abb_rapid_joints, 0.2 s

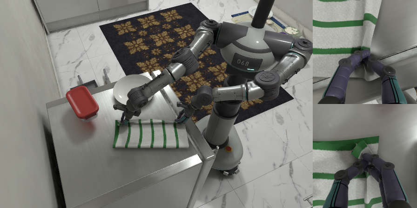R joints 97 5 -50 47 41 -46 122, 461 -411 23, 16 -37 -91, -92 -40 0, 0, tips 0 0 94, 8 2 97, -8 -3 95. L joints 88 -19 72 58 81 43 -76, 372 -198 23, 31 -47 -83, -92 -36 -14, 0, tips 0 2 96, 8 2 97, -8 -5 97. Torso joints 304. Camera 934 -80 860, -58 -22 -79, -36 93 0
T_ROB_R: MoveAbsJ [97.5,4.7,-49.6,47.2,41.0,-45.7,122.1], vmax, fine, tool0;
T_ROB_R: g_MoveTo 0.0;
T_ROB_R: Set_thumb [0.0,-0.4,94.5];
T_ROB_R: Set_index [7.6,1.9,96.7];
T_ROB_R: Set_middle [-7.6,-3.2,94.7];
T_ROB_L: MoveAbsJ [88.0,-18.8,71.8,58.5,81.2,42.5,-75.7], vmax, fine, tool0;
T_ROB_L: g_MoveTo 0.0;
T_ROB_L: Set_thumb [0.0,2.3,95.9];
T_ROB_L: Set_index [7.6,1.9,96.5];
T_ROB_L: Set_middle [-7.6,-4.5,96.8];
Set_torso [304.3];

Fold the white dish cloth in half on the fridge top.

T_ROB_R: MoveAbsJ [97.2,4.8,-49.6,46.7,41.0,-45.9,122.4], vmax, fine, tool0;
T_ROB_R: Set_thumb [0.0,10.7,87.5];
T_ROB_R: Set_index [7.6,-9.0,90.7];
T_ROB_R: Set_middle [-7.6,-9.8,90.9];
T_ROB_L: MoveAbsJ [87.8,-18.7,71.6,58.3,81.2,42.3,-75.9], vmax, fine, tool0;
T_ROB_L: Set_thumb [0.0,-3.8,92.9];
T_ROB_L: Set_index [7.6,7.1,93.4];
T_ROB_L: Set_middle [-7.6,0.8,94.7];
